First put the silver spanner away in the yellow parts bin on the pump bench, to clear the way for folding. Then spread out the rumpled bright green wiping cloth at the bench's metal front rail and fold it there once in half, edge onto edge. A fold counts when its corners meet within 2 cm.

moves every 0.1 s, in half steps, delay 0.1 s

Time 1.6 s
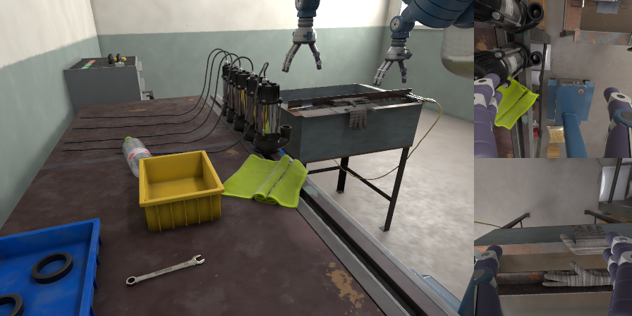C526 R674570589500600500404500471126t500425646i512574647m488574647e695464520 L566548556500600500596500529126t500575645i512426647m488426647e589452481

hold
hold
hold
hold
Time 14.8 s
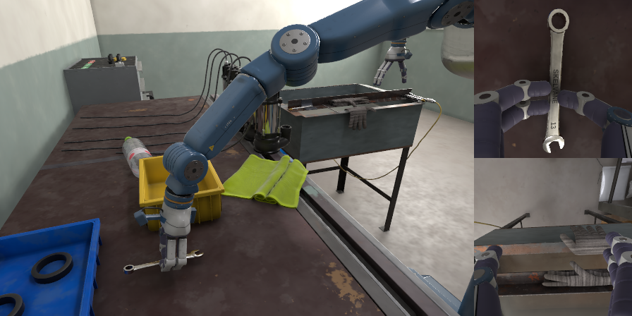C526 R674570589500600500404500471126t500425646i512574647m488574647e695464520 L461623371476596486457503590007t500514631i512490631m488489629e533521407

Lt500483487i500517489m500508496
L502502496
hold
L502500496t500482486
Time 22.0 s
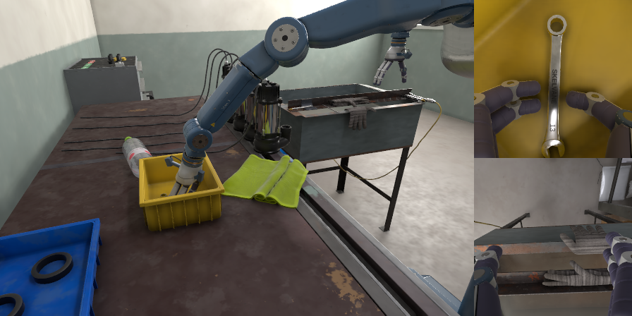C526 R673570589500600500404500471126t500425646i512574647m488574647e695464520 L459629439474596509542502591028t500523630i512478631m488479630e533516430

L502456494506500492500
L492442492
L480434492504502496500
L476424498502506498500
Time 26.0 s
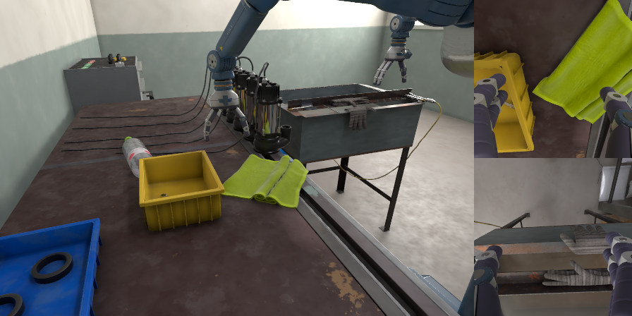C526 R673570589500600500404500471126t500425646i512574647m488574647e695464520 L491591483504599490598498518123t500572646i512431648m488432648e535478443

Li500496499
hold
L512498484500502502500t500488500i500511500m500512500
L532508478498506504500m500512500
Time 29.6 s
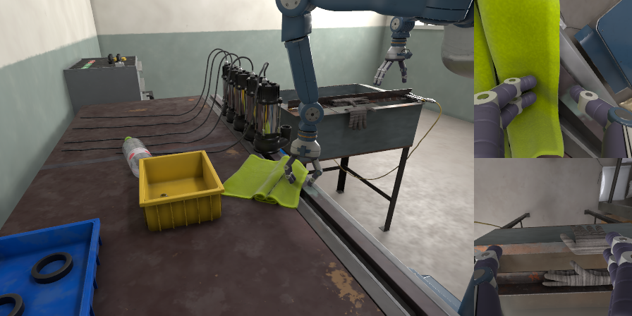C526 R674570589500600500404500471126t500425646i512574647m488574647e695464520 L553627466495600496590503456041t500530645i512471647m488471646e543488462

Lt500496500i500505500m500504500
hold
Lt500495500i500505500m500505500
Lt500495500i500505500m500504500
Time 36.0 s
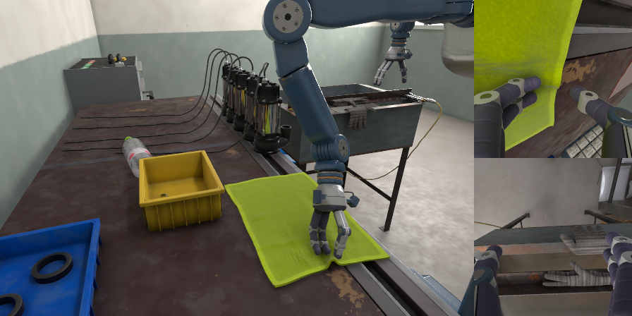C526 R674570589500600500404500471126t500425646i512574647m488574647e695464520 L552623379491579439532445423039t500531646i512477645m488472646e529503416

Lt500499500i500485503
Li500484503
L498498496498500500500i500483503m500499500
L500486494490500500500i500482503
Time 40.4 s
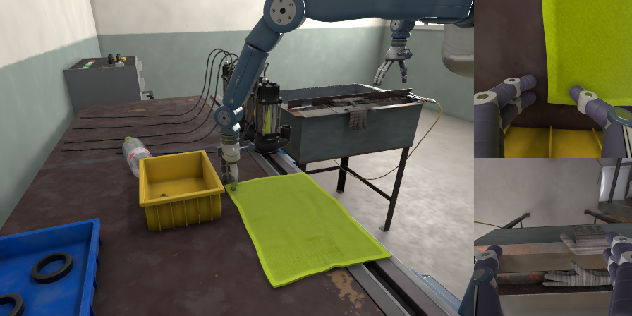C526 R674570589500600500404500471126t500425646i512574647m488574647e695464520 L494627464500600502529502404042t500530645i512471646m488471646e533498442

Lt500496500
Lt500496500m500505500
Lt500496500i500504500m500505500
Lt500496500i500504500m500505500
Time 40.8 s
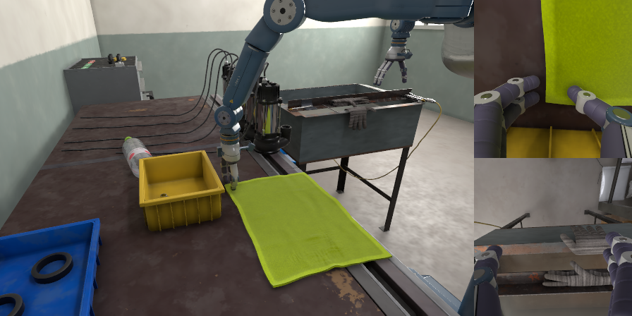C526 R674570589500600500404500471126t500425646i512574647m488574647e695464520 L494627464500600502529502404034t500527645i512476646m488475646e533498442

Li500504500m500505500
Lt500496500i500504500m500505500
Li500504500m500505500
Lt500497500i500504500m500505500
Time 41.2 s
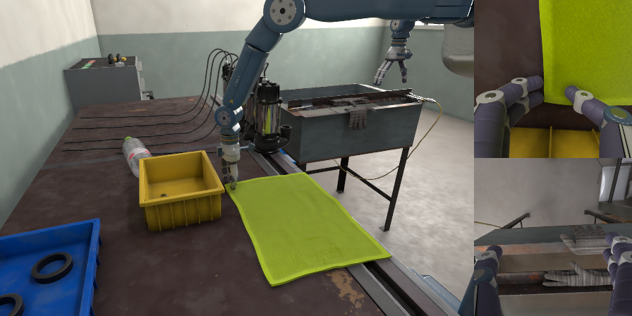C526 R674570589500600500404500471126t500425646i512574647m488574647e695464520 L494627464500600502529502404025t500523645i512480646m488481646e533498442

Lt500497501i500504500m500505500
Lt500497501i500504500m500505500
Lt500497501i500504500m500505500
Lt500496500i500504500m500505500
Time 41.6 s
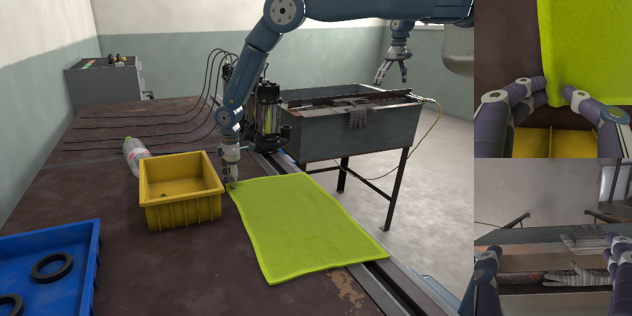C526 R674570589500600500404500471126t500425646i512574647m488574647e695464520 L494627464500600502529502404017t500520645i512485646m488487647e533498442

Lt500496500i500504500m500505500
Lt500496500i500505500m500505500
Lt500496500i500505500m500505500
Lt500497501i500505500m500505500
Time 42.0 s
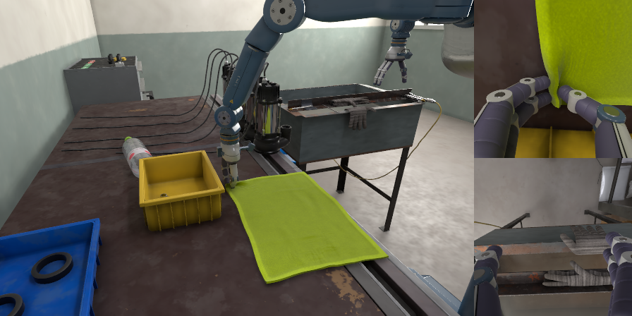C526 R674570589500600500404500471126t500425646i512574647m488574647e695464520 L494627464500600502529502404009t500516645i512489646m488491647e533498442

Lt500497501i500505500m500506500
Lt500501501i500505500m500507500
Li500506500m500506499
Li500506499
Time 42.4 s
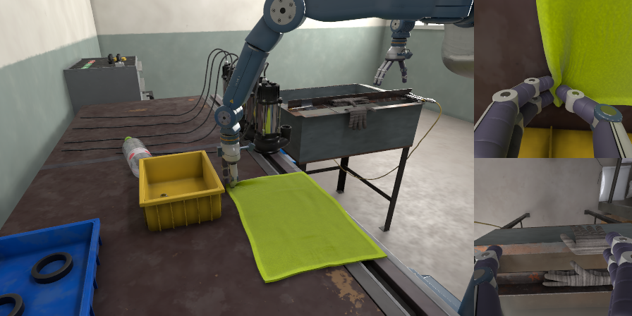C526 R674570589500600500404500471126t500425646i512574647m488574647e695464520 L494626464500600502529502404003t500513646i512493647m488494648e533498441

L500498490500500500500t500495499i500505498m500507497
Lt500484493i500512493m500515492
Lt500475487i500519489m500523487
Lt500473484i500521487m500525485
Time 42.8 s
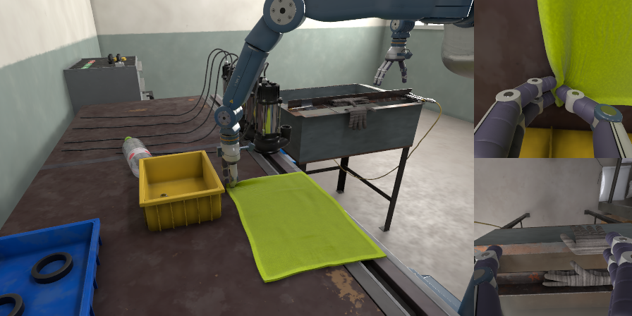C526 R674570589500600500404500471126t500425646i512574647m488574647e695464520 L494627464500600503529502404000t500513645i512497646m488497648e533498441

Li500520488
Lt500474485m500524486
hold
hold
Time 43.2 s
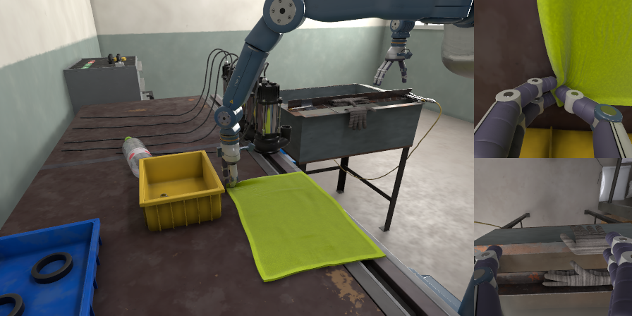C526 R674570589500600500404500471126t500425646i512574647m488574647e695464520 L494627464500600503529503404000t500512644i512497646m488498647e533498441

L502482484496502496500
L504466474492502492500
L506452464488504488500
L508442458486504486500
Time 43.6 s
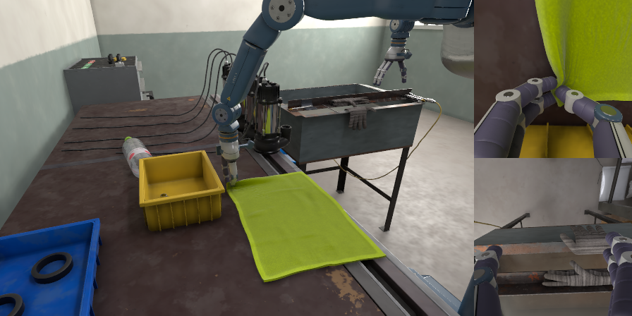C526 R673570589500600500404500471126t500425646i512574647m488574647e695464520 L495623462504600499527498404000t500512644i512497646m488498647e532496439

L508440456484502488500
L510440454480502490500
L510440450476504490500
L512436446472504492500
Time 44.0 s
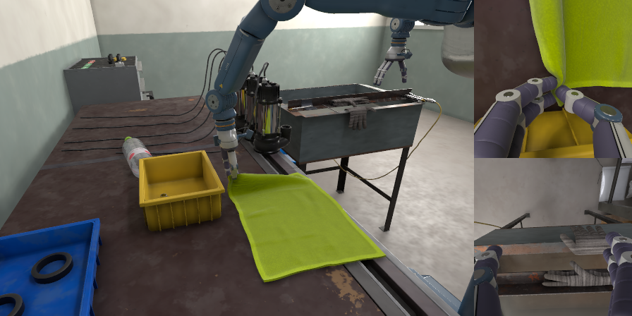C526 R674570589500600500404500471126t500425646i512574647m488574647e695464520 L496614455512599490525487404000t500512644i512497646m488498647e530490431

L517436438466502494500
L517434432462502496500
L519438428460502496500
L519442424460502496500
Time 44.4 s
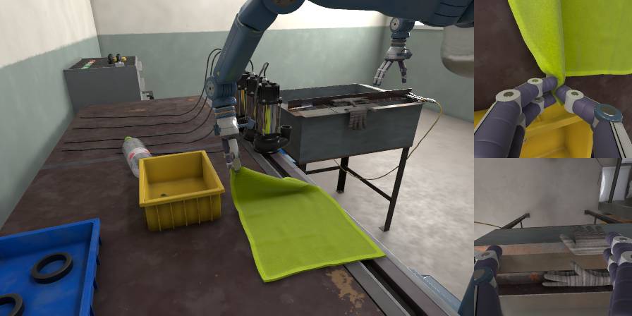C526 R674570589500600500404500471126t500425646i512574647m488574647e695464520 L499601443516592465521462410000t500512644i512497646m488498647e529486423

L521450418460500496500
L521460412460500494500
L523470404460500494500i500519489
L523480398460500494500
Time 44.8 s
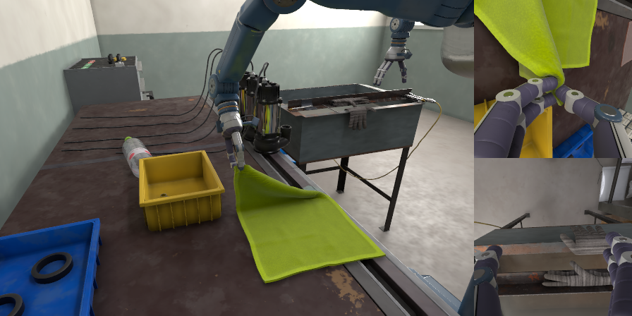C526 R673570589500600500404500471126t500425646i512574647m488574647e695464520 L502594427519579441518439423000t500512644i512498645m488499647e529485419

L525492392462502494500
L525502392468502494500
L525518394476500496500
L523528398486500498500
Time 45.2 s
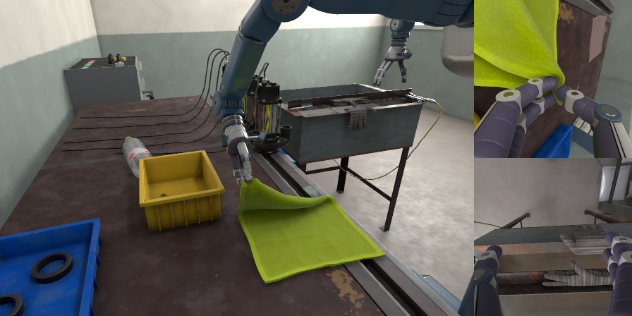C526 R673570589500600500404500471126t500425646i512574647m488574647e695464520 L507595407521562424515421440000t500512644i512498645m488499647e528490418

L521536406494500498500
L521540414
L519540428504500502500
L517538438508502504500
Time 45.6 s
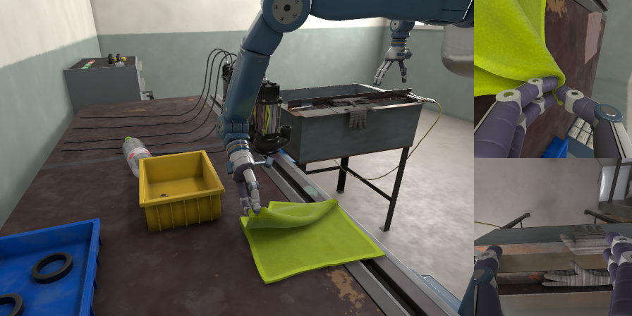C526 R673570589500600500404500471126t500425646i512574647m488574647e695464520 L511605389522558422514419443000t500512644i512498645m488499647e528496416

L514538446512502504500
L512536448512500504500
L510532454512500504500
L508528462512502504500
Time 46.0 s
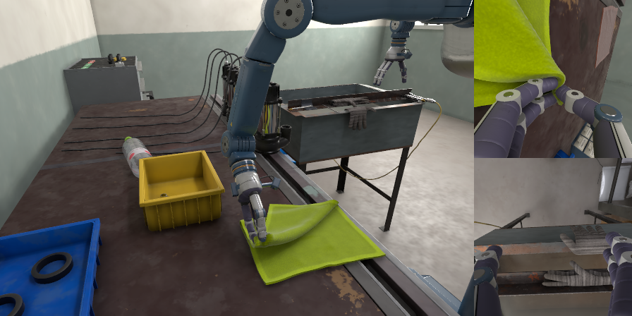C526 R674570589500600500404500471126t500425646i512574647m488574647e695464520 L513614378520564426516424437000t500512644i512498645m488499647e529500414

L510524466512502504500
L510524466514500504500
L510524466514500504500
L508520470512500504500
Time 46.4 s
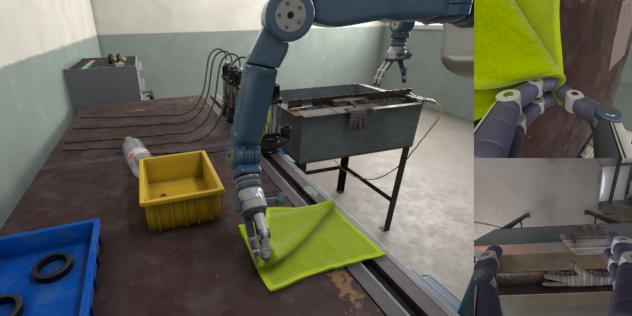C526 R674570589500600500404500471126t500425646i512574647m488574647e695464520 L515621371518571432517430431000t500512644i512498645m488499647e529502411

L506510482
hold
hold
L502496498
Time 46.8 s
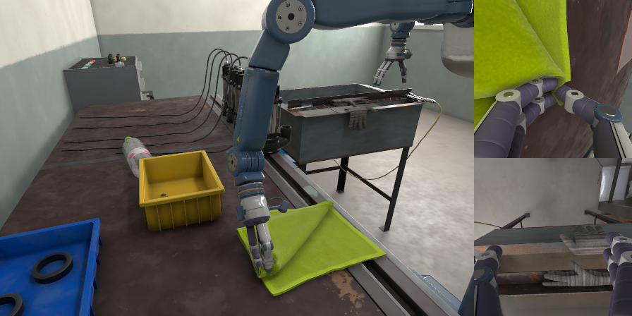C526 R673570589500600500404500471126t500425646i512574647m488574647e695464520 L515624369517574435518433428000t500512644i512498645m488499647e529503411

hold
hold
Lt500474486m500522487
Lt500482491i500510494m500512492
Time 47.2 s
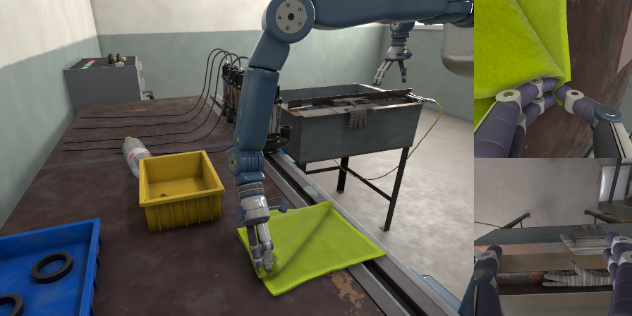C526 R674570589500600500404500471126t500425646i512574647m488574647e695464520 L515624369517574435518433428000t500512644i512498645m488499647e529503411

Lt500499498i500493499m500493498
Lt500511501i500481501m500481499
Lt500514502i500480502m500479500
Lt500514502i500482501m500481500
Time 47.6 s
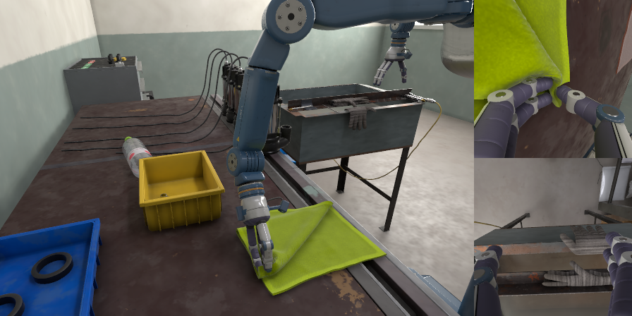C526 R674570589500600500404500471126t500425646i512574647m488574647e695464520 L515624369517574435518433428011t500516644i512488645m488489646e529503411

Lt500506501i500486501m500487501
L500498500t500501500i500487501m500488501
hold
L500496500i500489502m500490502
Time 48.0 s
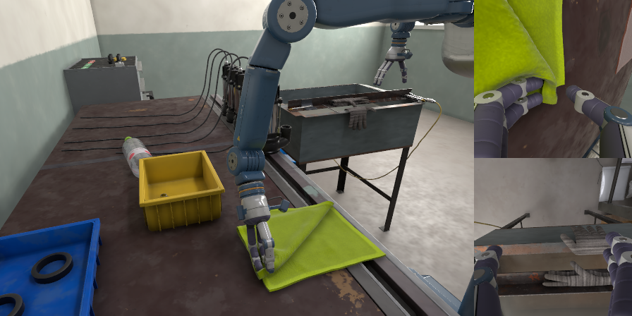C526 R674570589500600500404500471126t500425646i512574647m488574647e695464520 L515623368517574435518433428029t500525646i512479645m488479645e529503410

L500492498498502500500i500489502m500490502
L498488496496502500500
L498486496494500500500i500491502m500491502
L498482498490500498500m500493502
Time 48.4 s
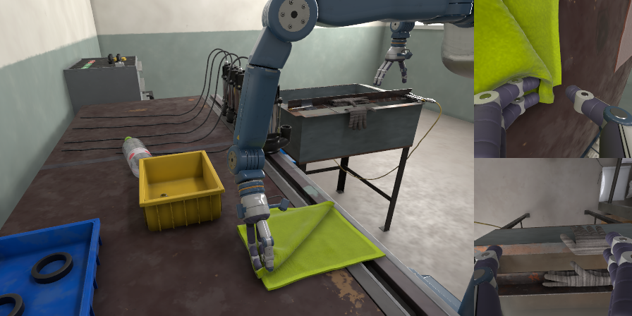C526 R674570589500600500404500471126t500425646i512574647m488574647e695464520 L515622368516574435518432428033t500525646i512475646m488475646e529502408

L500478500486500498500i500495502m500496502
L500464500478498500500i500498501m500499501
L500452506474498502500i500502500m500503500
L506458530482494506500i500507499m500506499
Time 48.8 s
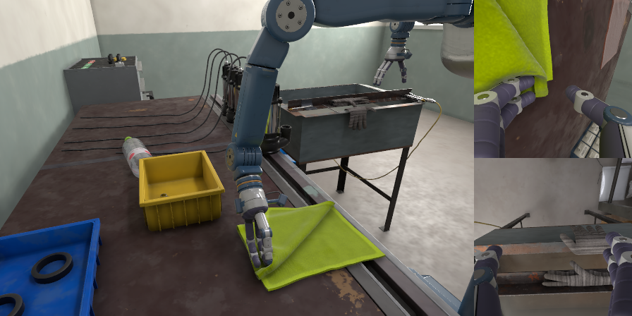C526 R673570589500600500404500471126t500425646i512574647m488574647e695464520 L514617369518565426518424437038t500525646i512469648m488470648e529502410

L516472556494490512500i500507499m500506499
L521484578504486518500i500506499m500505499
L523492590510484524500
L523494590512484528500
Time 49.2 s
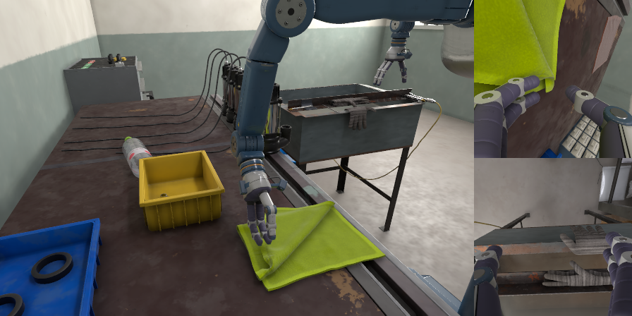C526 R674570589500600500404500471126t500425646i512574647m488574647e695464520 L517613383517565426530425441032t500525646i512476647m488476647e529499411

L521492588514484530500
L519492578514486532500
L515492566516486532500
L510492554516488532500
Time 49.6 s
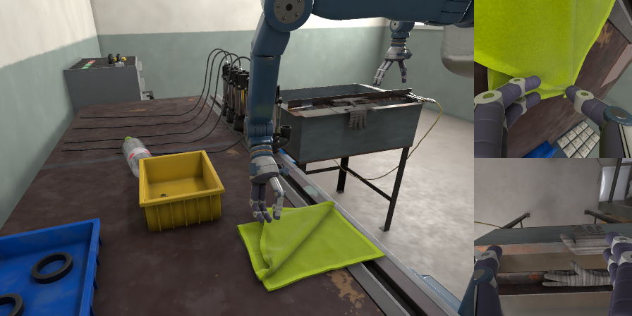C526 R673570589500600500404500471126t500425646i512574647m488574647e695464520 L521614402508574433551440439031t500525646i512477647m488477647e528495413

L508492548516490532500
L506494540516492532500
L506496532518492532500
L506494528518492532500
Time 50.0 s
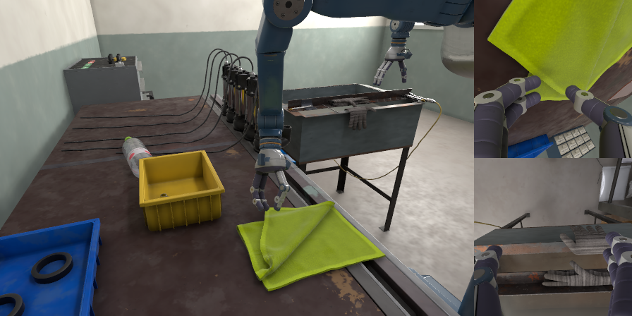C526 R673570589500600500404500471126t500425646i512574647m488574647e695464520 L522616414494582443568461437031t500525646i512477647m488477647e528493413

L506494522518492530500
L504494520518492530500
L504492518518492528500
L502490512516494522500
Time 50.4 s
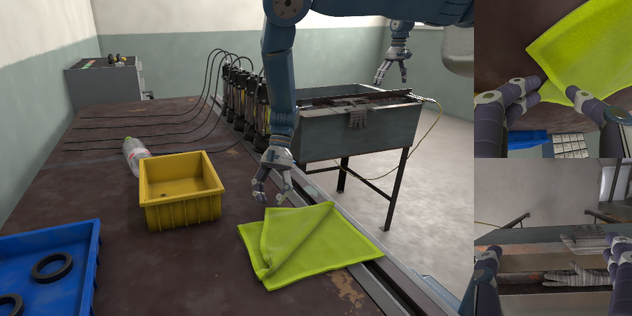C526 R673570589500600500404500471126t500425646i512574647m488574647e695464520 L522616422478585453577486438031t500525646i512477647m488477647e528492415

L500490506512496514500
L500490498506498508500
hold
hold
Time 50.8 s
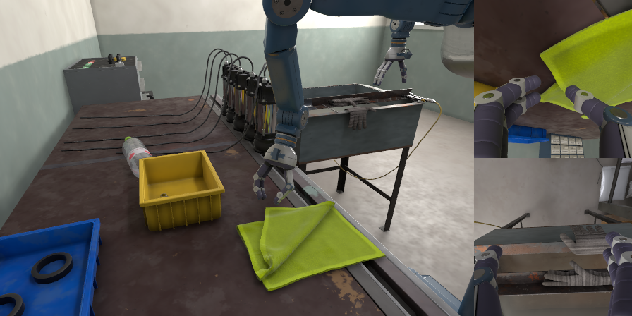C526 R673570589500600500404500471126t500425646i512574647m488574647e695464520 L523616425470586458580498440031t500525646i512477647m488477647e528492416

hold
L498500492506502500500
L500510496512502500500
L502516498518504500500
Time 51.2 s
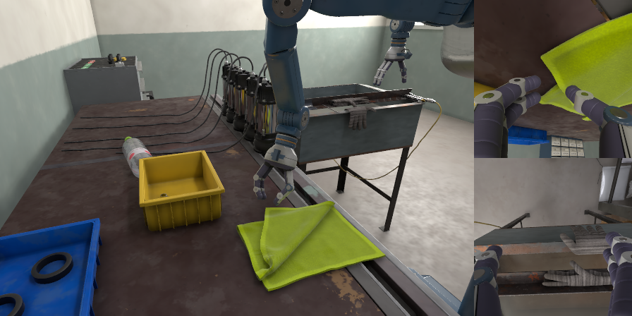C526 R674570589500600500404500471126t500425646i512574647m488574647e695464520 L523618426470587461579500439031t500525646i512477647m488477647e528492415

L502520500520504498500
L502520498520502496500
L500518496516502496500
L500514492514502498500
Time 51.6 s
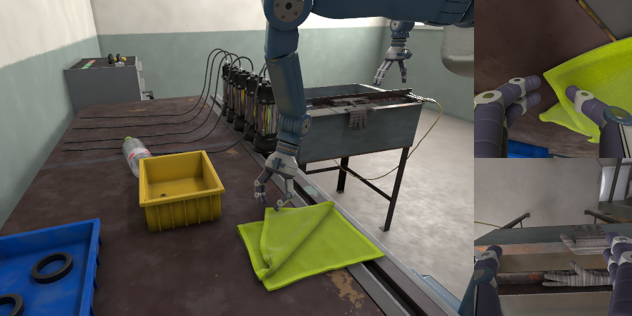C526 R673570589500600500404500471126t500425646i512574647m488574647e695464520 L523624427471592474578507438031t500525646i512477647m488477647e528494413

L500510492512502498500
L500502492
hold
L496496492502500500500
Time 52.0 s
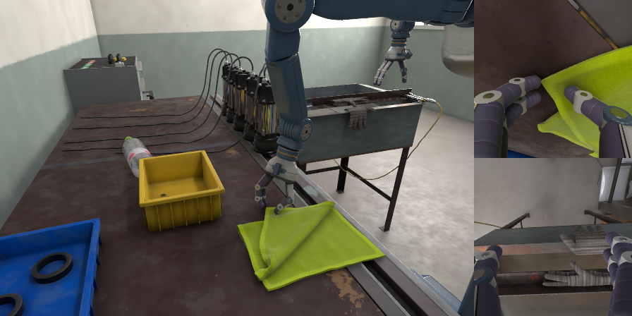C526 R674570589500600500404500471126t500425646i512574647m488574647e695464520 L524626428472594480578510438029t500523645i512477647m488477647e528495412

hold
hold
Lt500498501i500505500m500505500
hold
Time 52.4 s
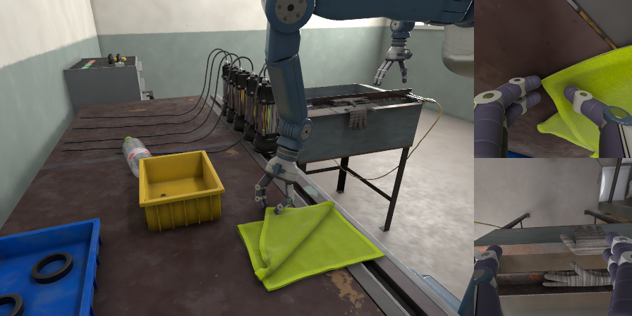C526 R674570589500600500404500471126t500425646i512574647m488574647e695464520 L524626428472594480578510438028t500522644i512477647m488477647e528495412

Lt500497501i500505500m500505500
Lt500497501i500506500m500505500
Lt500497501m500505500
Lt500497501i500506500m500505500
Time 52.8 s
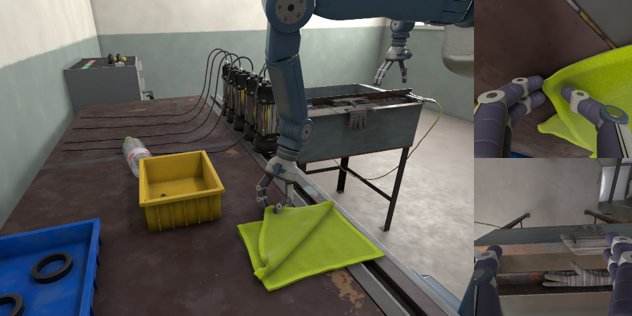C526 R674570589500600500404500471126t500425646i512574647m488574647e695464520 L524626428472594481578510438019t500518645i512480647m488483647e528495411

Lt500496501i500506500m500505500
Lt500496501i500506500m500505500
Lt500495500i500507499m500505500
Lt500495500i500502499m500506500
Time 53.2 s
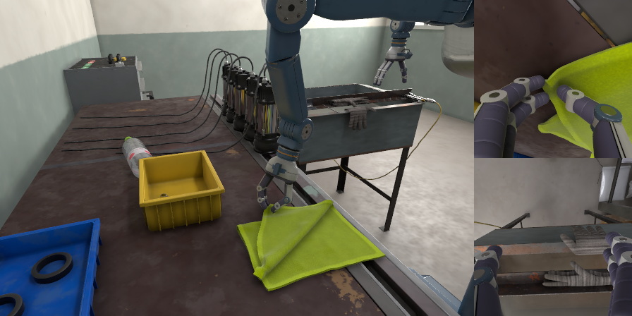C526 R674570589500600500404500471126t500425646i512574647m488574647e695464520 L524626428471594481578511438012t500513646i512482647m488488647e528495411

Lt500495500m500506500
Lt500495500m500506499
Lt500496500i500501500m500506499
Lt500495500m500506499
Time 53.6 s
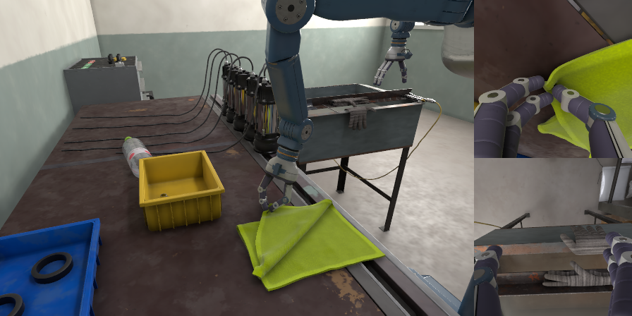C526 R674570589500600500404500471126t500425646i512574647m488574647e695464520 L524626428471594481578511438003t500507645i512481647m488494647e528495411

Lt500495500i500501500
Lt500494497i500505498m500506497
Lt500484491i500515495m500516492
Lt500476484i500522491m500522487
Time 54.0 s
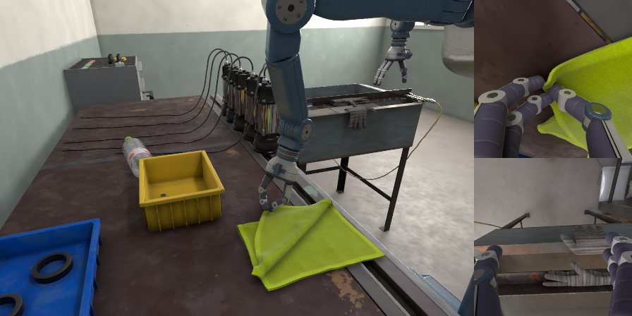C526 R674570589500600500404500471126t500425646i512574647m488574647e695464520 L524626428472594481578511438000t500503645i512482646m488496647e528495411

Lt500477485i500521492m500521489
Lm500519489
hold
hold
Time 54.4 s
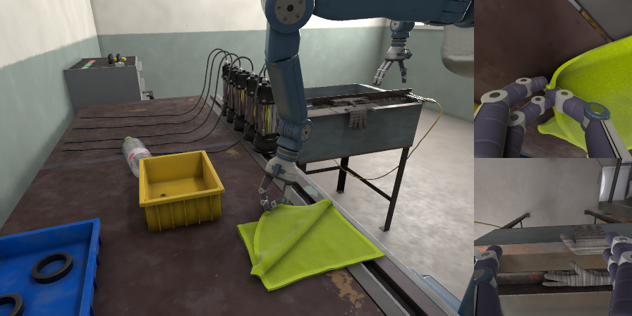C526 R674570589500600500404500471126t500425646i512574647m488574647e695464520 L524627428472594481578511438000t500499643i512485645m488501645e528495411

L498488490494498496500
L498482488488496492500
L498474488484494488500
L502468486480490484500t500484490i500515495m500513493
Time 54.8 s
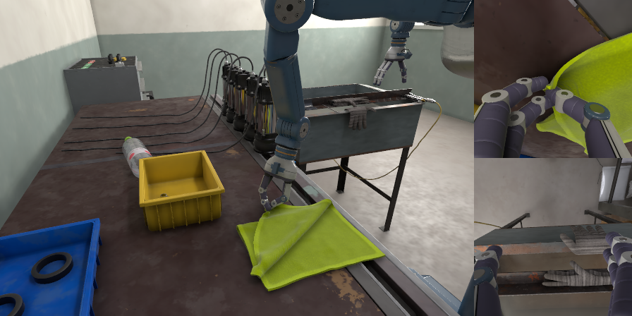C526 R673570589500600500404500471126t500425646i512574647m488574647e695464520 L524626427476594476579505439000t500499643i512486645m488501645e528495412

L506464484478490480500t500489494i500510497m500509496
L506462482478490478500t500492496i500508498m500506497
L510458476476490474500
L516456466476490474500m500508496
